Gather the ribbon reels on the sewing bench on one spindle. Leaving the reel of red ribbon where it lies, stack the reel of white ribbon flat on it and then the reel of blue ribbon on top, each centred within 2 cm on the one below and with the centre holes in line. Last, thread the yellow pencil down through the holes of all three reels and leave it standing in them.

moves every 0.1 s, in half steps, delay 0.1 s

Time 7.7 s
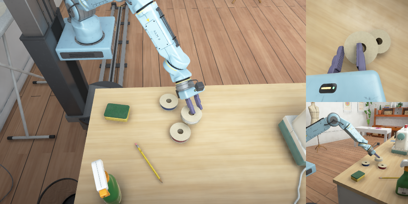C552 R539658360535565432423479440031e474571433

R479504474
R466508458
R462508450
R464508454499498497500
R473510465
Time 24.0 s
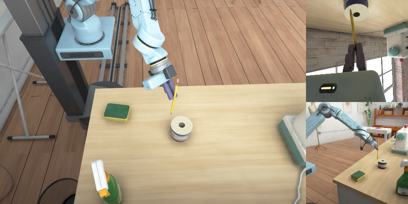C552 R517632358542573446577504564006e475555454

R503502507506508495500
hold
hold
hold
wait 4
R511502483498500499500
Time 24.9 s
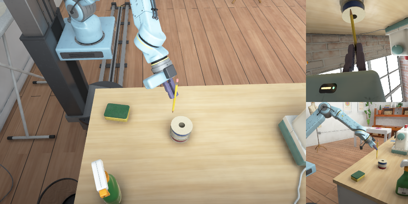C552 R518632359542574447579500562006e475555454

R524506465497500498500
R533510455
R533510455497500498500
R524518468
R511526483499500497500
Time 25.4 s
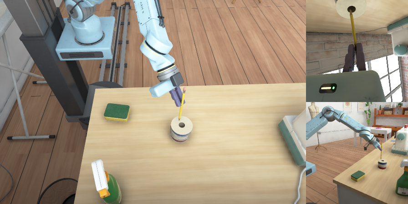C552 R525634349543572445579500561006e480565447

R503530495
R500538500
R499548502
R500556500
R500552500
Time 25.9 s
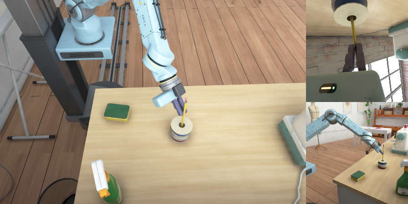C552 R525645348543571445579500562006e480569443

R498542499
R497530501
R501520503
R500508500
hold
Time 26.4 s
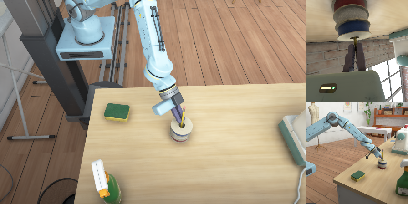C552 R525653348543571445579500562006e481572441

hold
R500504500500500500538
hold
hold
hold
